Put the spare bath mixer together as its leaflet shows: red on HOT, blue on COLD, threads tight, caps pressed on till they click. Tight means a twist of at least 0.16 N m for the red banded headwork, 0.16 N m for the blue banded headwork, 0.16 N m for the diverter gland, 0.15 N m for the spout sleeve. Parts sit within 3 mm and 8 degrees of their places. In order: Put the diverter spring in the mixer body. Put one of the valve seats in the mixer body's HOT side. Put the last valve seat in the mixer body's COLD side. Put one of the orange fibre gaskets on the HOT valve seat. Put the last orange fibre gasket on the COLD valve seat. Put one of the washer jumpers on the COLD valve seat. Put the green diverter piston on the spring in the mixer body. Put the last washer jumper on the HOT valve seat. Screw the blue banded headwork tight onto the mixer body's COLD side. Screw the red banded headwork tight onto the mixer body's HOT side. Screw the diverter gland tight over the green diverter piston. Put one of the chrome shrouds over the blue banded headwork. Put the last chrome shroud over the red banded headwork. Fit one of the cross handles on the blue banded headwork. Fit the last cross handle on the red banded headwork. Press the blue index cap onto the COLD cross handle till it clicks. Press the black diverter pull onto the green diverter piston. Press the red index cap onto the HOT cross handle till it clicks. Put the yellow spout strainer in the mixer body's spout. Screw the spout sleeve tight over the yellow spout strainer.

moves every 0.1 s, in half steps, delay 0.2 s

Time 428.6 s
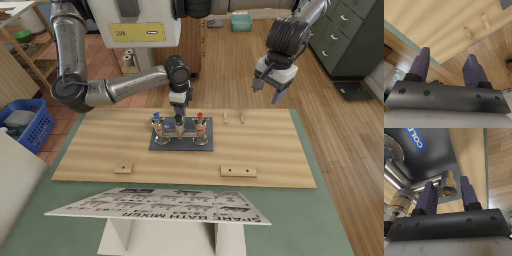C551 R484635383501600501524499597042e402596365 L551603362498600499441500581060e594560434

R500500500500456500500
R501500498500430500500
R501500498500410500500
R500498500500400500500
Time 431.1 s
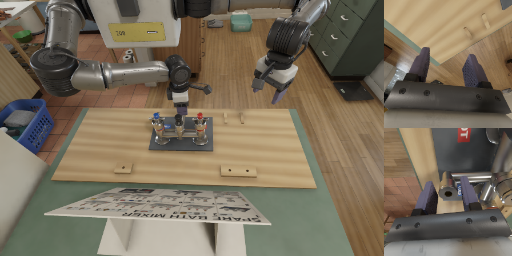C551 R480635384500600499507499400042e406572360 L551603362498600499441500581060e594560434

R500500500
hold
R500500500500500500491
hold
hold
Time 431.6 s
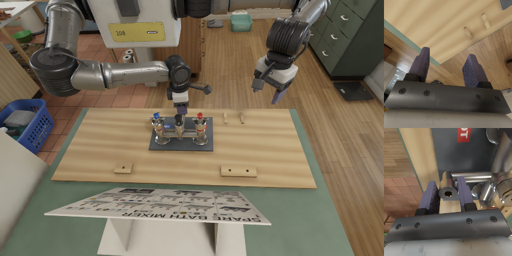C551 R480635384500600499507499400031e406572360 L551603363498600499441500581060e594560434

R500500500500500500491
hold
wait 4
R500500500500504500500
R500502500500520500500
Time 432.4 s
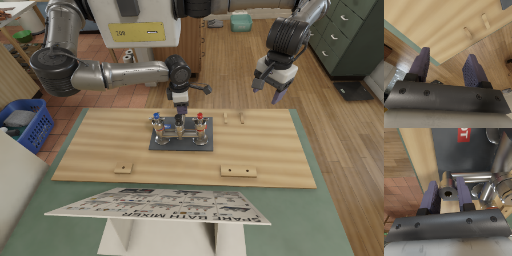C551 R480635384500600499507499400031e406572360 L551603363498600499441500581060e594560434

R500502500500540500500
R500502500500564500500
R500502500500584500500
R499502502500592500500
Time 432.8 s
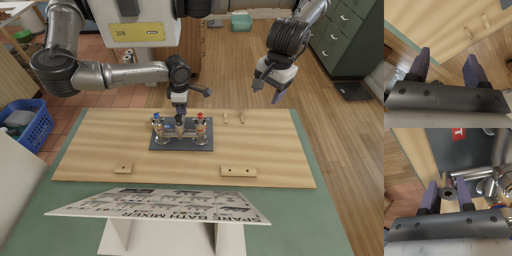C551 R480635384500600499486499401031e406573360 L551603362498600499441500581060e594560434

R499502502500594500500
R499502502500594500500
R499502502500590500500
R499502502500574500500
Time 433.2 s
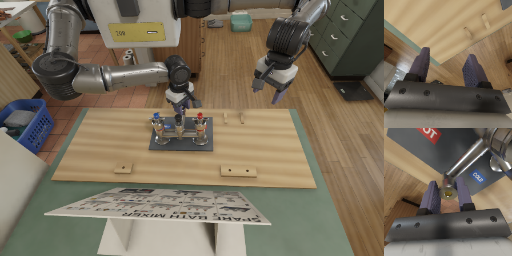C551 R481635385499600500426499432031e405576360 L551603362498600499441500581060e594560434

R501502503500554500500e497520503
R501502503500528500500
hold
hold
